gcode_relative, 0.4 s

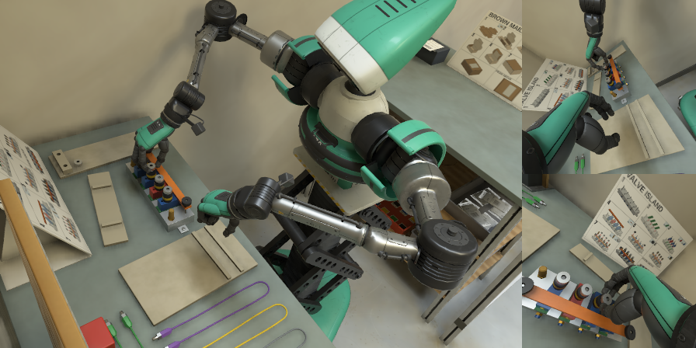R 497 -205 955, 1 0 -100, 100 2 1, 16, tips 15 31 124, 24 60 125, 6 62 125, -10 43 56, -22 42 51. L 445 93 1013, 1 -1 -100, -28 96 -1, 34, tips 15 -23 124, 23 -71 125, 6 -71 125, -10 -40 66, -21 -39 60. Base. Camera 800 638 1801, -46 -57 -68, -85 50 16

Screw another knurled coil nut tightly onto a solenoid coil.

T1 G91 G1 X0.5 Y-0.3 Z0.5 A0.0 B0.0 C0.0 S22.3
T1 M100 (thumb) -0.6 -11.9 2.9
T1 M100 (index) 1.1 8.0 1.8
T1 M100 (middle) 0.5 9.4 1.8
